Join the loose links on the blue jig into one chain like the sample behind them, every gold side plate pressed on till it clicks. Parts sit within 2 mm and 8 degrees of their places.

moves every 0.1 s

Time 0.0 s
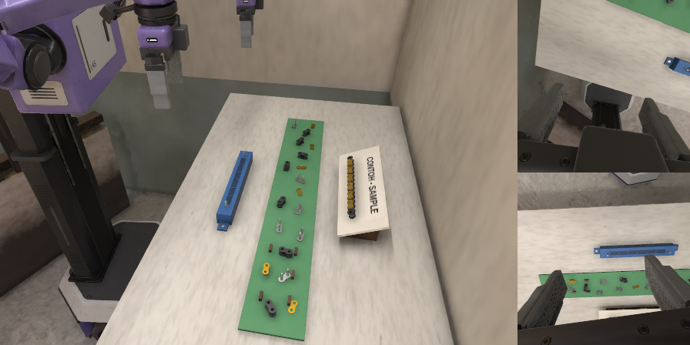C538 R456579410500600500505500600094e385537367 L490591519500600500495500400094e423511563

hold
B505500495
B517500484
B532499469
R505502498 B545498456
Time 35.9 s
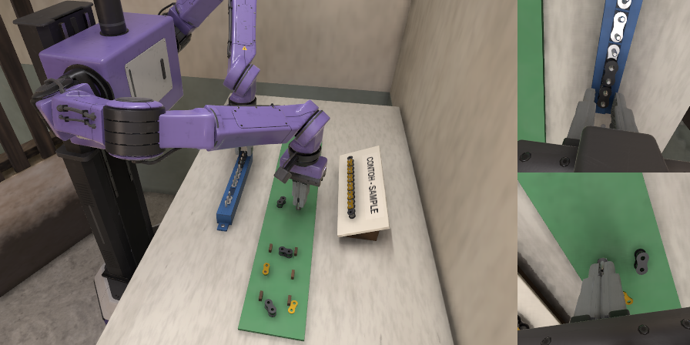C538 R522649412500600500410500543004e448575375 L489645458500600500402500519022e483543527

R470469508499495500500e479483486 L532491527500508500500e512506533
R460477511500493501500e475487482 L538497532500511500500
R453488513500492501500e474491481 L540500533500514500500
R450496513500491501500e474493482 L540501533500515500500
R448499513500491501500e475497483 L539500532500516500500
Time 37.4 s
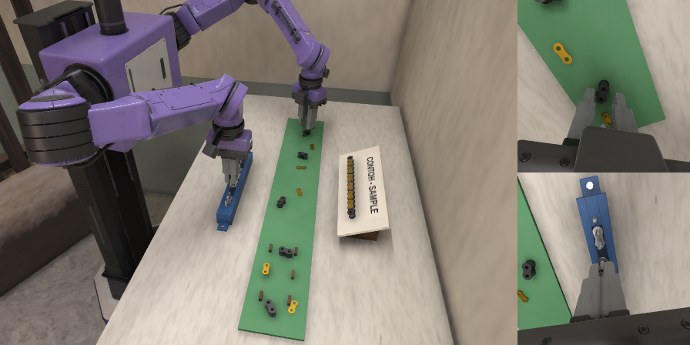C538 R481642422500600500402500519004e427568362 L536649497500600500432500573022e495563563

L501505500500501500500
hold
hold
hold
R500507500 L500505500
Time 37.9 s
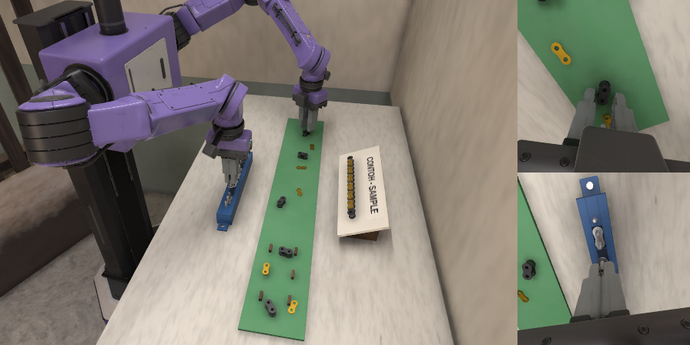C538 R481642422500600500402500519004e427568362 L536651497500600500433500574022e495563563

R500513499 L500510500500499499500
R500516499e502510497 L500512500
R500512500 L500510500
R500509500 L500507500
R500506500500500499500 L500505501
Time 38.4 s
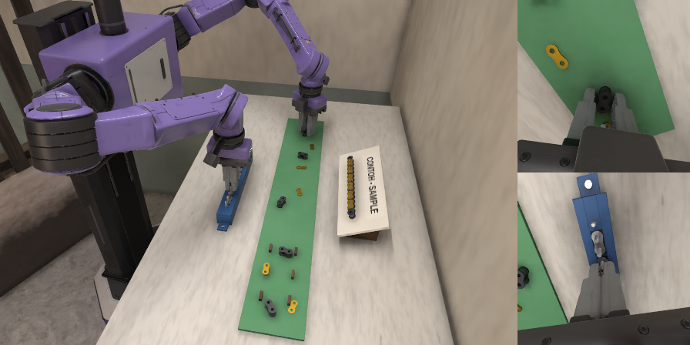C538 R481648422499600500402500519004e428571361 L536655497501600500432500573022e496565562

hold
hold
hold
R500501500500500500518 L500500499500500500487
hold
hold
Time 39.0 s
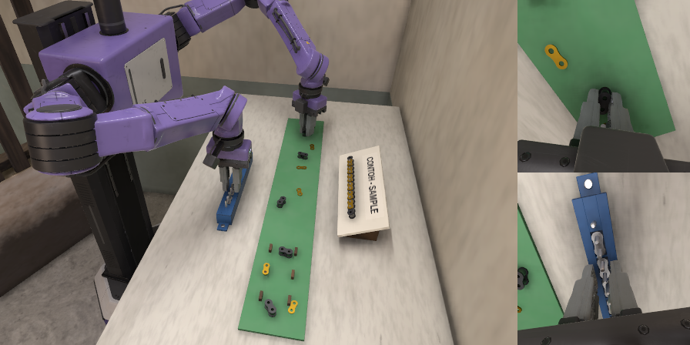C538 R481648422500600500402500519018e428572361 L536655497501600500432501573014e496565562

hold
R500498500 L500498501500500501495
R500489500 L500489501
R501481497500499500500 L498479499
R505483482500497500500 L491469491500498500500
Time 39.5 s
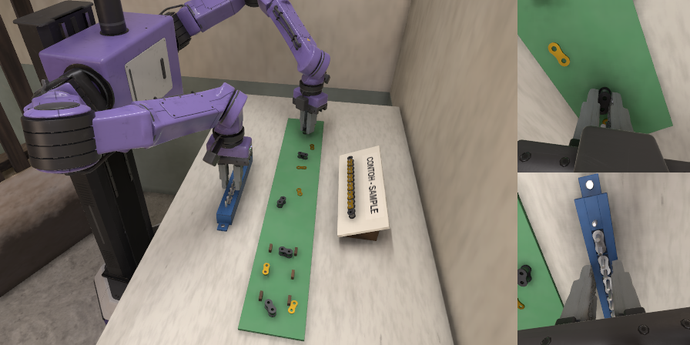C538 R482645422500600500402500519022e427570361 L536652497500600500432500573014e495564562

R510491463500495500500 L482466481500495500500e493481494
R513499449500492500500 L473473470501491500500e495481485
R515501444500489500500 L467483463501489500500
R515501444500487500500e480516489 L464493460501487500500
R516500445500487500500e485515492 L463497460500487500500
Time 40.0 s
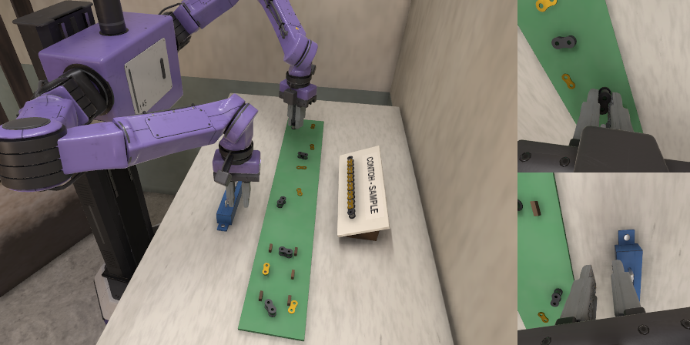C538 R487643401500600501400500505022e417575356 L524641484501600501423500563014e493555555

R516500445499487500500e489513494 L462500460499487501500
R516500444499487500500 L463500460499487501500
R516500443499487500500 L463500460499487500500
R516500444500487500500 L463500459500487500500
R516500444499487500500 L462500459500487500500
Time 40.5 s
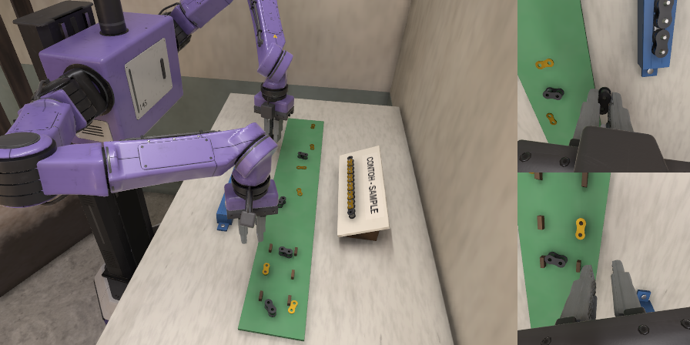C538 R495643375500600501401500484022e414579354 L506642465500600501411500545014e490548538

R516500445499487499500 L462500459500487500500e489493461
R516504446499487499500 L462500460499487500500
R515508448499487499500 L464499461499487500500
R512513457499488500500 L469500466499488501500
R510516468499489499500e511510502 L475501473500489501500
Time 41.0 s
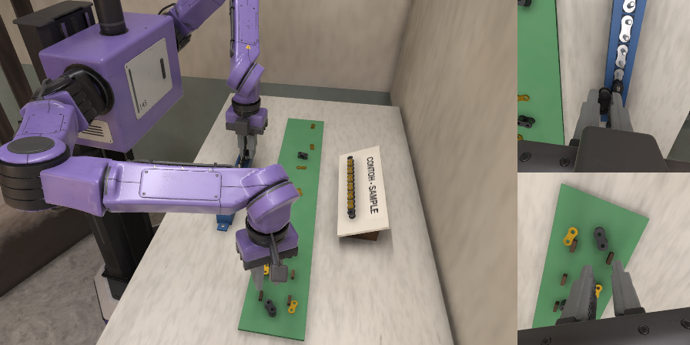C538 R501646350499600501407500464022e418582355 L490642447500600501403500526014e483545519

R506515482499492499500e507510501 L483504482499493501500
R504513493e504508500 L490505490499496500500
R502507499 L496505496
L499502500
R500500500500500500500
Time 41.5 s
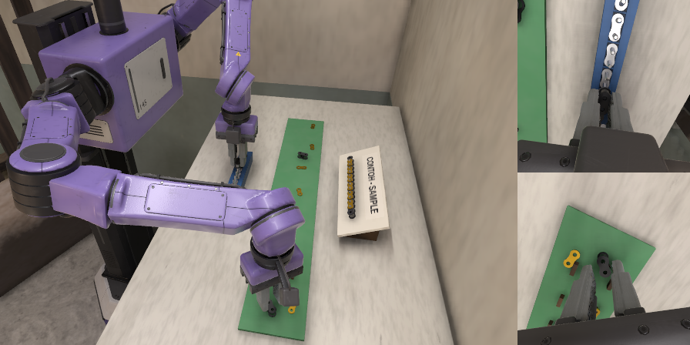C538 R503651346500600500409500458022e420585355 L485643442500600500402500519014e481545514

hold
hold
R500505500 L500502500
R500510499 L500505501
R500513499 L500509501
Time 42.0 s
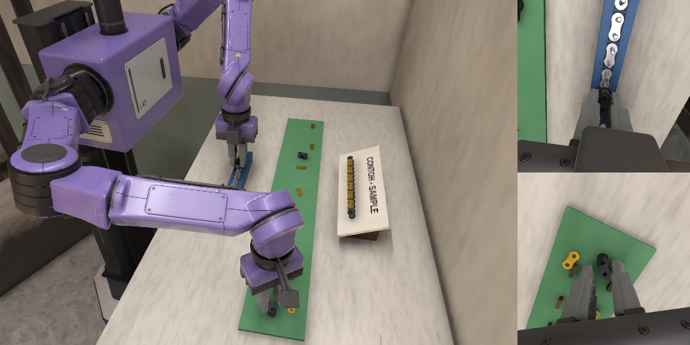C538 R503652345500600500410500457022e420585355 L485644442500600500402500519014e481546514

R500511500 L500512501
R500507501 L500513500
R500504501 L500510500
L500506500
hold
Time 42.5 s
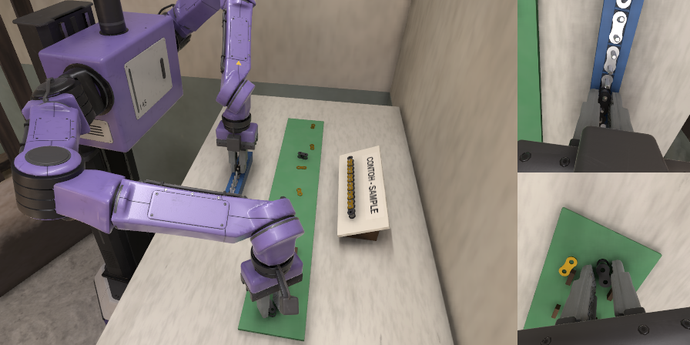C538 R503656345500600500409500457022e421586355 L485649442500600500402500519014e481548512

hold
hold
R500500500500500500488 L500500501500500500514
L500500501500500500508
hold
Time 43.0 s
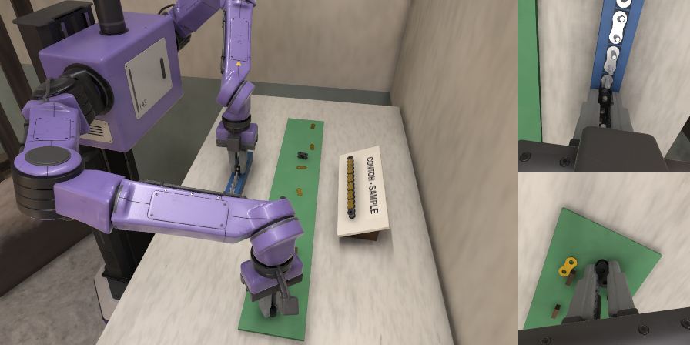C538 R503656345500600500409500457014e421586355 L485649442500600500402500519014e481548512

R500500500500500500494
hold
R500500500500500500504
R500498500 L500498500
R500489500 L500489500
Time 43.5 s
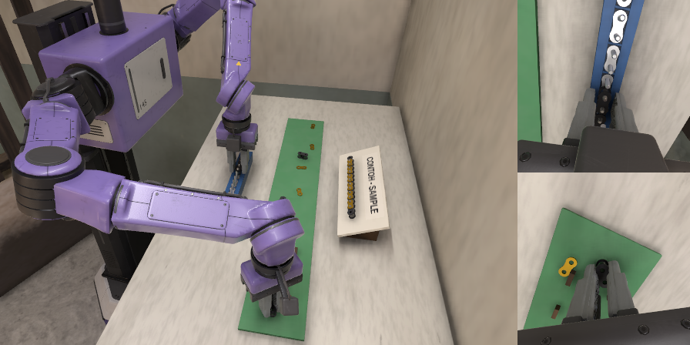C538 R503656345500600500409500457014e421586355 L485649442500600500402500519022e481548512

R499479502 L502481500500499500500
R496469512500503500500 L509481505500492500500e499493511
R491466524500506500500 L518488510500485500500e501495511
R486472539500510500500 L524495514500480500500e502496511
R482482550500513501500 L527498515500478500500
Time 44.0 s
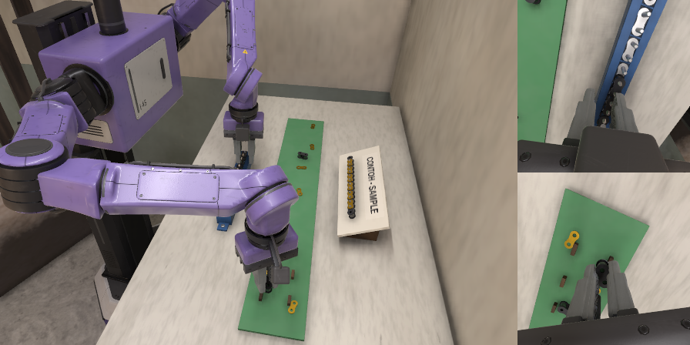C538 R500643353501600500407501464014e416582354 L490643445500600500400500504022e481545516

R479492556500515501500 L527500515500478500500
R478497558501515501500e489497498 L528500515500478500500
R478500559501515501500e491499498 L528500515500478500500
R478501559501515501500 L527500515500478500500
R479500559501515500500 L527500515501479500500
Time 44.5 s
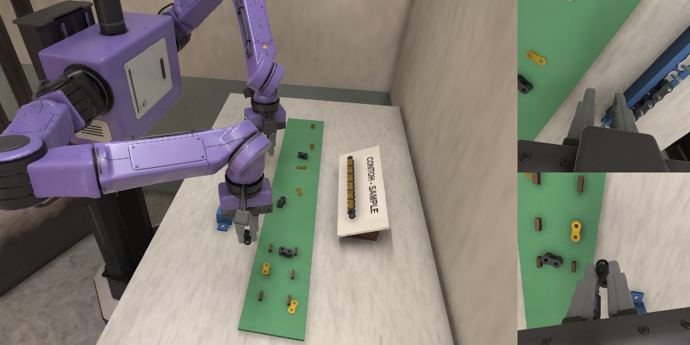C538 R490641379500600499401500486014e411579353 L503643452500600500405500468022e482544520

R479500558501516500500 L527500515500479500500
R479500557501516501500 L528500515500478500500
R480500554501515501500 L527500515500478500500
R483501547501514501500 L528501515500478499500
R486502537500512500500e512494505 L527502515500479499500
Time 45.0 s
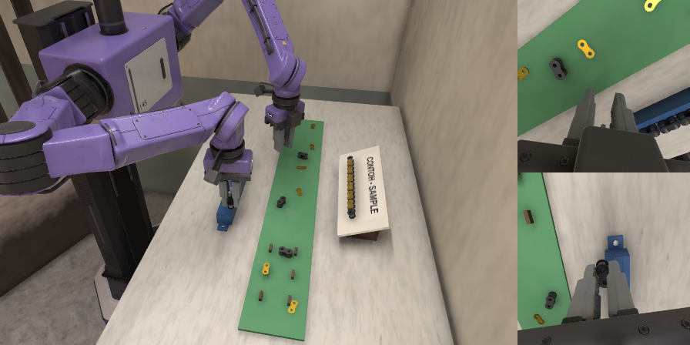C538 R482641402500600500400500508014e414574355 L515643458499600500420499440022e483544522

R490504524500509500500 L527504515500478500500
R494506514 L526507514500478500500
R498505506501502500500 L525512513500478500500
L522515512501480500500e508510498
L515515508501484500500
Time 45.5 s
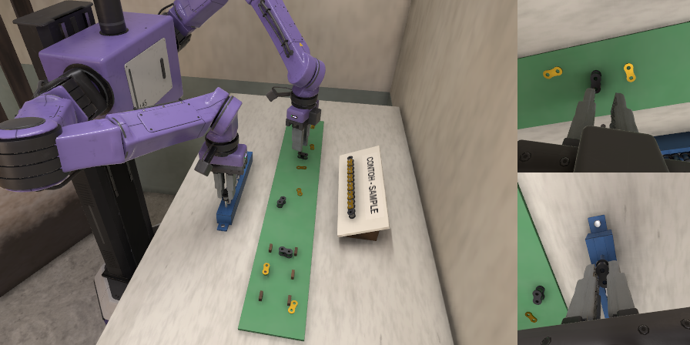C538 R479643411500600500402500519014e417574356 L528647465499600500448500415022e485547521

L508513505500488499500
hold
hold
L499500500
L499500500500500500500
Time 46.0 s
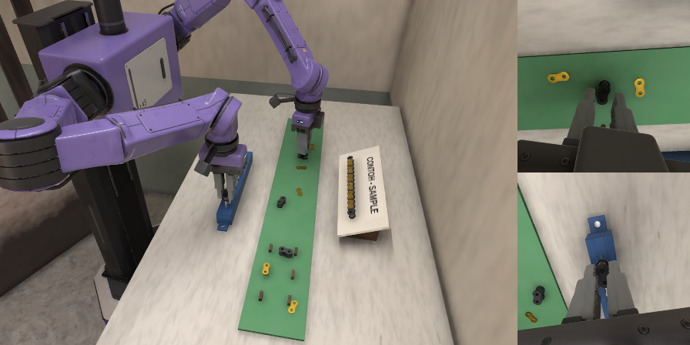C538 R479643411500600500402500519014e417574356 L530650466500600500458500409022e486548520

hold
L500501500
R500502500 L500506500
R500505500 L500511500
R500510500 L500512500
R500513500 L500510500
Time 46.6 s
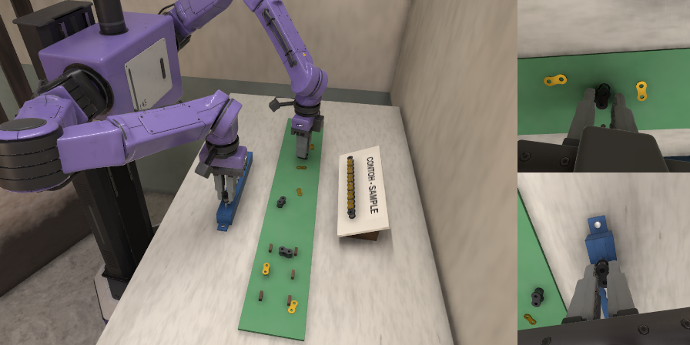C538 R479645410500600500402500519014e417574356 L530654466500600500458500409022e487550519

R500513500 L500507500
R500510501 L500505500
R500506501 L500503501
hold
hold
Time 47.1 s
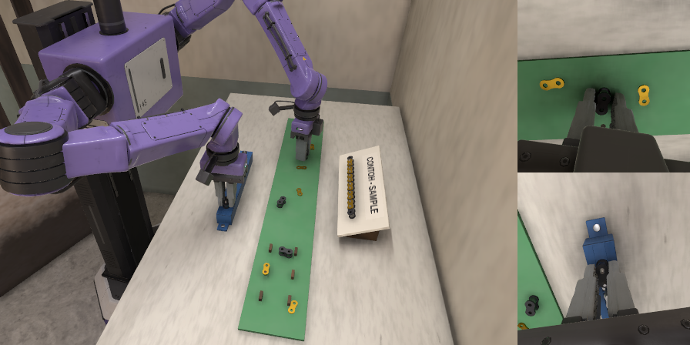C538 R479649410500600500402500519014e418576356 L530656466500600500458500409022e488551519

hold
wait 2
R500500500500500500514 L500500500500500500487
R500500500500500500508
hold
L500500500
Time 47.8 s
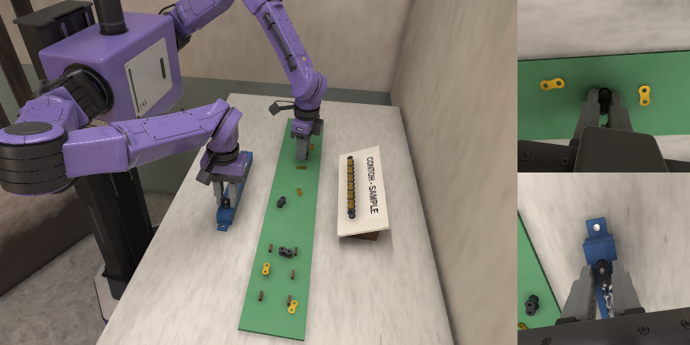C538 R479649411500600500402500519022e418576356 L530656466500600500458500409014e487551519

R500494500 L500494500500500500495
R500485500 L500484500
R504480497500496500500 L497475498500504500500
R510484491500488500500 L491471495500512501500
R515491485500481501500 L485473490500518501500
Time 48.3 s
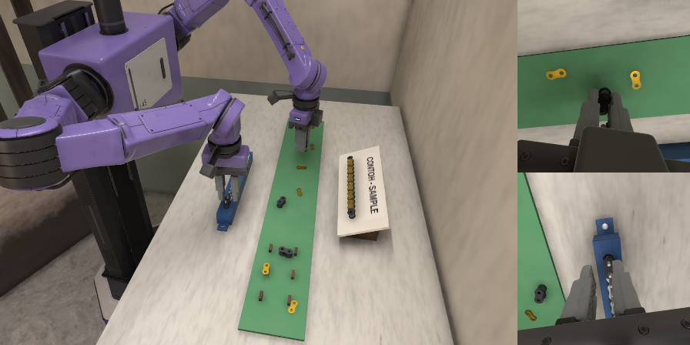C538 R481643409500600500401500510022e417574356 L528647465500600500450500414014e485547521

R518497481500479501500 L480479485500521500500
R520500480500478500500e503508499 L476486482501522500500
R520500480500478499500e503509499 L472492480500522500500
R520500480500478499500e505508500 L471496480500522500500
R520500481500478500500e507506501 L470498480500522500500
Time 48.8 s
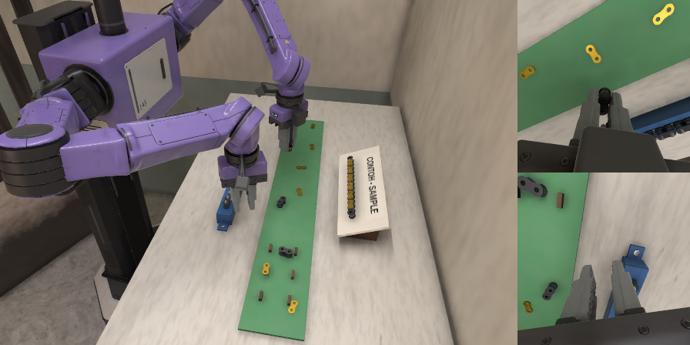C538 R490643399500600501403500475022e419577356 L516642456500600500423500436014e482544520

R520500481499478500500 L471499480500522501500
R520500481499478500500 L471500480500521501500
R520500480500478499500 L471501480500521501500e500503493
R520500480500478499500 L471500480500521500500e499503492
R519501480500478499500 L471500480500522500500e499504491
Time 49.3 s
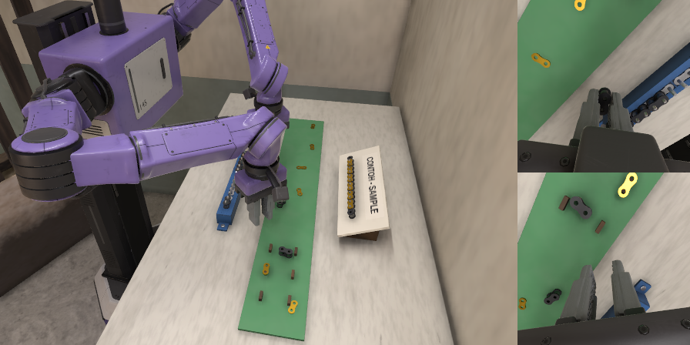C538 R500643390500600500418500442022e423579357 L502642447500600500406500466014e481544517

R520502481500478499500 L470500480500522500500
R520504481500478500500 L470500480500522500500
R520506481499478500500 L471499479499521500500
R518510482499478499500 L472500480499521500500
R517513483500478499500 L473501481499521501500
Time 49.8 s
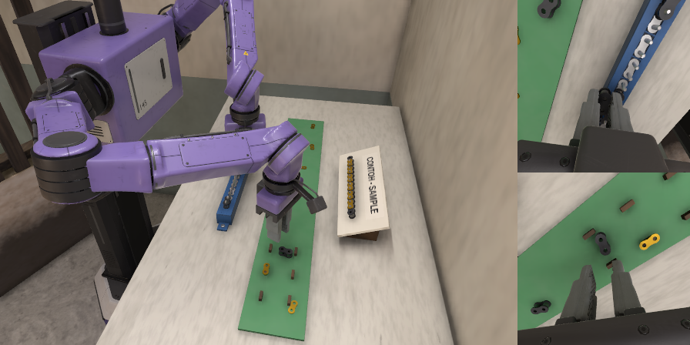C538 R508646381500600500444500417022e428582358 L489642438500600500400500501014e479546511

R513514487500481499500 L477503484500519500500
R508513492500485500500 L485505489500515500500
R503510497500491499500e503509500 L492505495500509500500
R501506500 L497503499
L499501500500501500500
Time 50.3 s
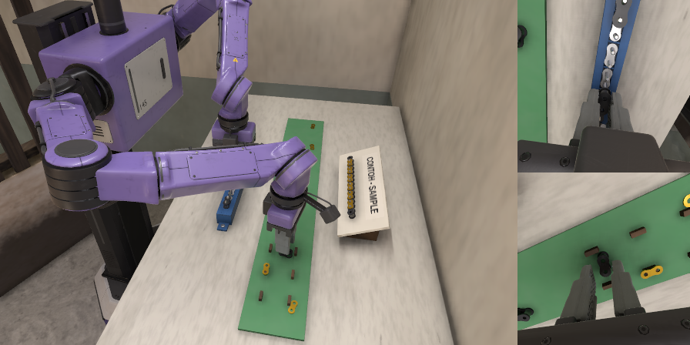C538 R511651378500600500460500409022e430586359 L483643434500600500402500519014e479548507

R500500500499500500500
hold
hold
hold
R499505500 L500502501
R498510500 L500505501
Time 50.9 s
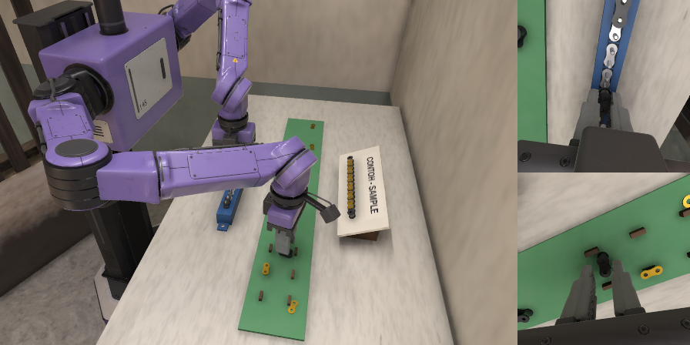C538 R511651378500600500460500409022e430586359 L483644434500600500402500519014e479548507

R498512500 L500510501
R499510500 L500513501
R500507500 L500513501
R500505501 L500510501
L500506501e503505499
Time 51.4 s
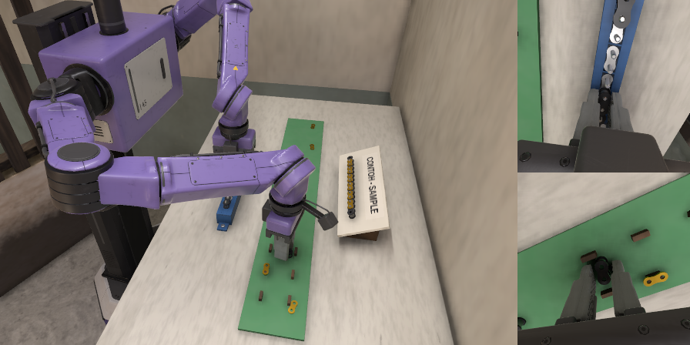C538 R511655378500600500459500409022e430587359 L483649434500600500402500519014e480550506

hold
R500500500
hold
hold
R500500500500501500487 L500500501500500500514
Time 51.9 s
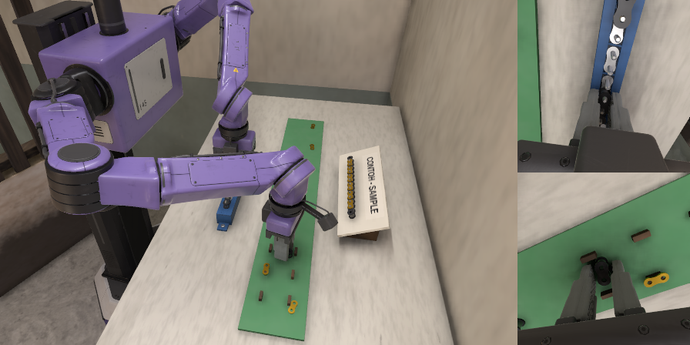C538 R511656378500600500459500409022e430588359 L483649434500600500402500519014e480551506

L500500501500500500508
L500500500
hold
R499494501 L499495499
R499484501500500500495 L499485500
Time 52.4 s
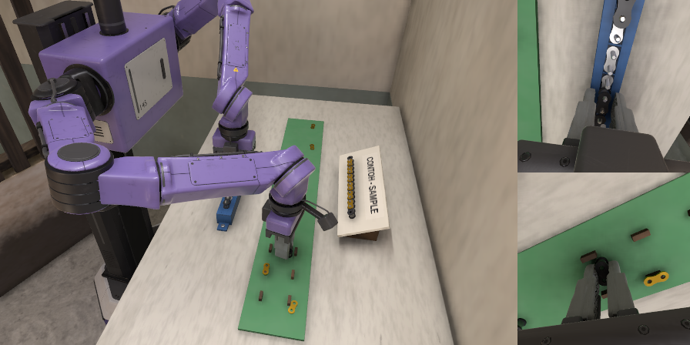C538 R511655378500600500459500409014e430587359 L483649434500600500402500519022e480551506

R498475503500504500500 L504480502500504500500
R495472507500511500500 L511483506500512500500
R491475512500518500500 L519490509500518500500
R488480517500521500500e491490497 L523496511500521500500
R484485521500522501500 L525499511500521500500
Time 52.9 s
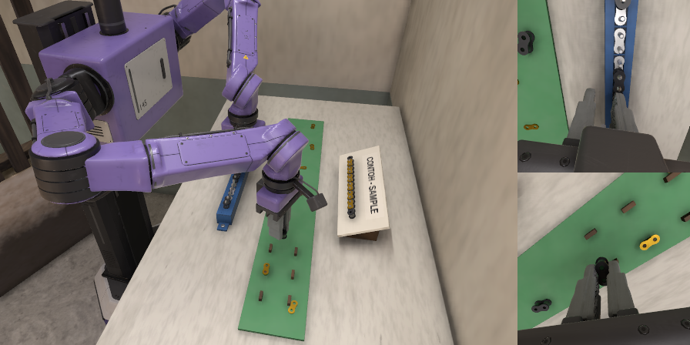C538 R507644383501600499439500420014e427582358 L490643437500600500409500540022e483550512

R482490525501522501500 L525500511500521500500
R481494526501522501500 L524500511500521500500
R481497526500522500500 L524500511500522500500e515513515
R481499526500522500500 L525500511500522499500e515514515
R481500526500522501500 L525500512500521499500
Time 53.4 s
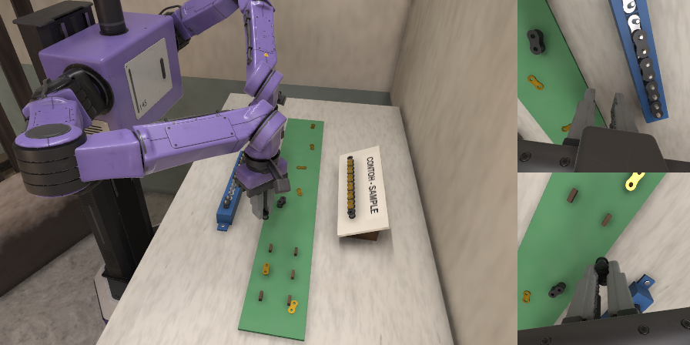C538 R499641395501600500415500447014e424578357 L502643442500600500428500569022e491556519

R481500525501522501500 L525500511500521500500
R481500526501522500500 L525500511500521500500
R480500526500522500500e497495500 L524501511500521500500
R480500526500522501500 L524500511500521499500
R481500525500522501500 L524501511500521499500
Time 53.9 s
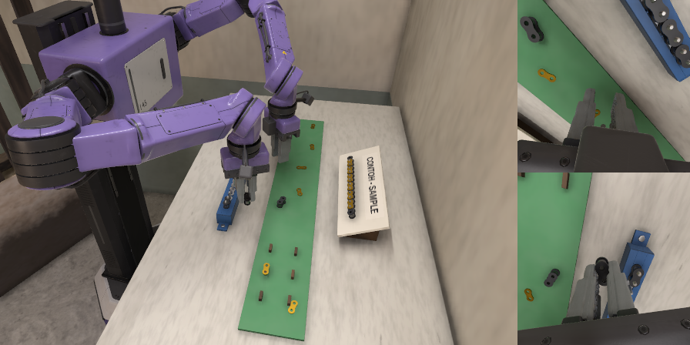C538 R491642406500600500403500476014e423575358 L512643447500600500452500588022e496562525

R481500525500522500500 L524502511500522500500
R481500526500521500500 L525505511500521500500
R481500526501521500500 L524507511500521500500
R484502522501519501500 L523509510500521500500e508518508
R489505515500515501500 L521512510500522500500e508520507
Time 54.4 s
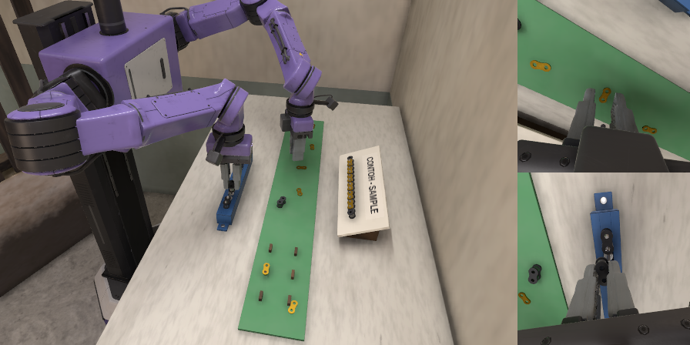C538 R481642418500600500401500513014e423570359 L524646452500600500489500599022e499568529

R494506508500509501500 L516514508500519499500e507518504
R498504503500504500500 L510514505500514499500
L504510501500509499500
L501505500
hold
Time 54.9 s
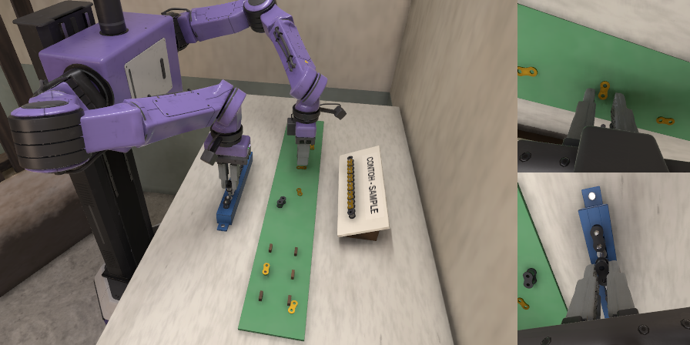C538 R481643419500600500402500519014e424569360 L528650454500600500507500600022e501574531

hold
R500502500 L500507501500500500500
R499505499 L500513501
R499510499e501508498 L500516500
R500513499 L500513500
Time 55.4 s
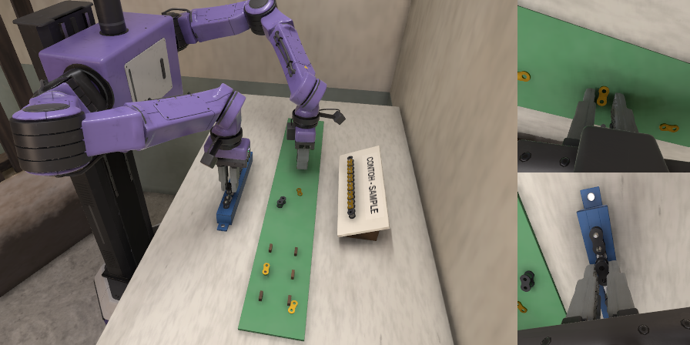C538 R480645419500600500402500519014e425570360 L528654454500600500507500600022e502576530

R500513500 L500508500
R500510500 L500505500
R500506500
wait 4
L500500500
hold
hold
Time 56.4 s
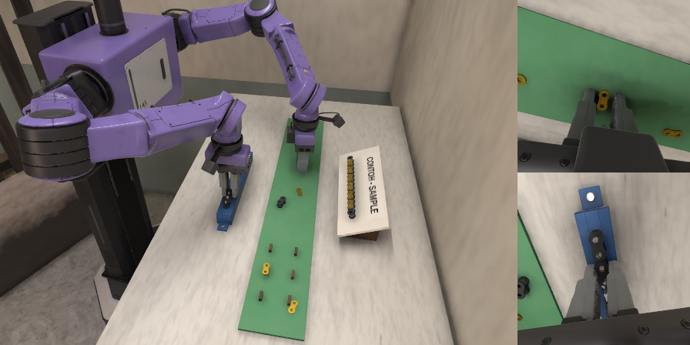C538 R481649419500600500402500518014e426573360 L528657454500600500507500600022e502577530

R500500499500501500514 L500500500500501500487
R500500499500501500508
hold
L500500500500500500496
R500495501 L500495500
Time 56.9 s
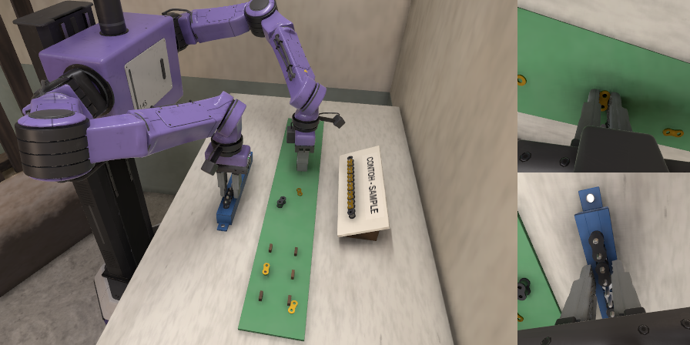C538 R481649419500600500402500519022e425573359 L528657454500600500508500600013e502577530

R500485501 L500486500
R504480492500495500515 L498478499500495500500
R511483476500488500500 L494475498500488500500
R517491462500481500500 L489477496500482500500e496484500
R521497455500479500500e488515491 L484481494500479501500
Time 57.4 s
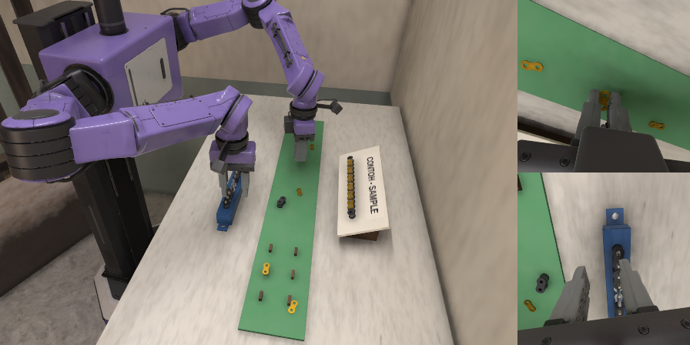C538 R484643412500600500400500507037e421572358 L526648453501600500495500600013e500571530

R522500454500478500500 L481485493500479501500
R523501454500478500500 L478489492500479501500
R523500454500478500500 L477492492500479500500
R522500453499478500500 L475496492501478500500
R522500453499478499500 L475498491500478500500
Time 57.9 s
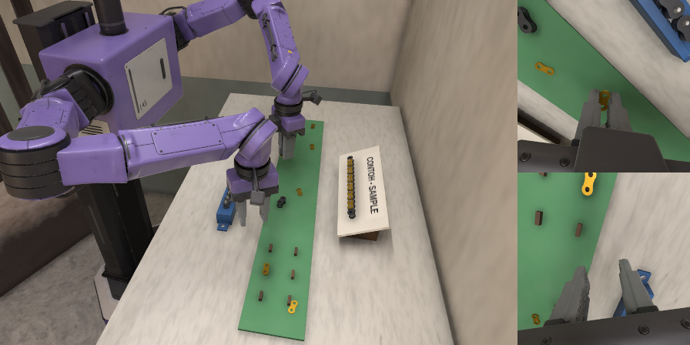C538 R495643388499600500405499468037e419578356 L515643449500600500458500591013e497564528

R522500453499478499500 L475499491500478500500
R523499454500478499500 L475499491500479500500
R523500454500478499500e510508502 L475500491500479501500
R523500454499478499500e513509503 L475500491500479501500
R523501454499478499500e514510504 L475500490500479500500
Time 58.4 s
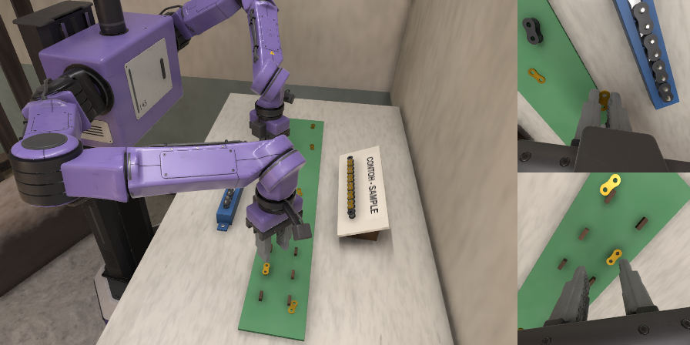C538 R504643368500600501420500440037e422581356 L504643445500600500432500573013e493557522

R523502455499477499500 L475500490500479500500
R522506455499477499500 L475500491500479500500e489490488
R520510459499478499500 L475500491500478501500
R517515467499478500500 L475500491500478500500
R512516478499481500500 L475500491500479500500
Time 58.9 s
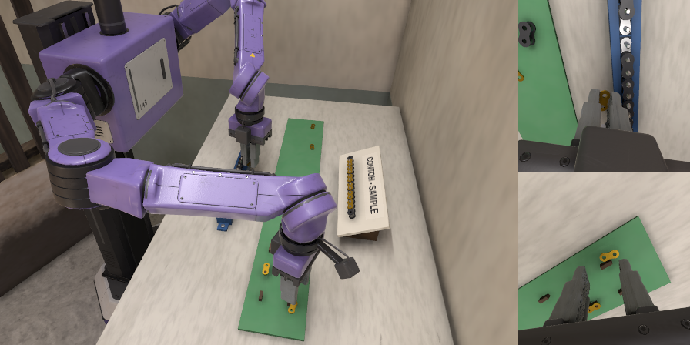C538 R514647348499600501450500414037e431586360 L492643440500600500409500542013e487551516

R507515489499485499500 L475500491500479500500
R503510496500491499500 L478502493500481501500
R501505499500495499500 L485504495500486500500
R501501500 L492505497499491500500
L497504499
